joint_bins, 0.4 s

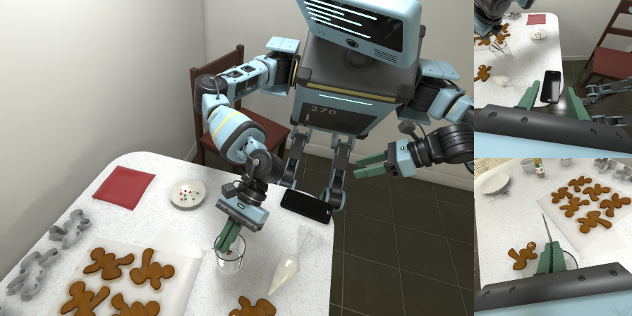R joints 131 30 -97 81 50 -74 -102, 748 -229 136, 69 -25 -68, -33 -94 1, 3. L joints 129 50 -80 118 -62 54 -41, 458 56 209, 0 -77 -64, -97 16 -20, 50. Torso joints 276. Camera 1030 -127 722, -68 -19 -70, -30 95 4

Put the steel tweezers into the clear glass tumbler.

123 128 127 128 124 130 131 0 128 128 128 128 128 128 128 117 128
